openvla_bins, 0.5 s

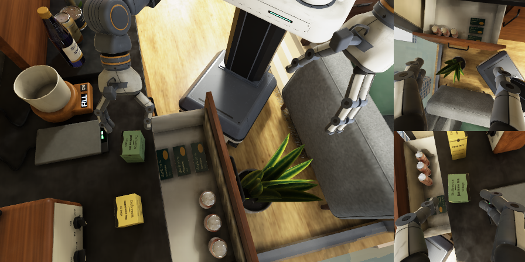R -174 -16 550, -1 84 55, -100 2 -6, 77, tips 0 -48 146, 12 46 147, -12 46 147. L 220 -70 410, -29 54 79, -32 -83 46, 126, tips 0 75 145, 12 -74 147, -12 -74 147. Camera 1416, 4 -39 -92

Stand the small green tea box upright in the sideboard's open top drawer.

128 162 150 128 128 128 133 128 131 128 128 125 128 128 125 128 128 128 128 128 128 128 255 128 128 128 128 128 128 128 128 128
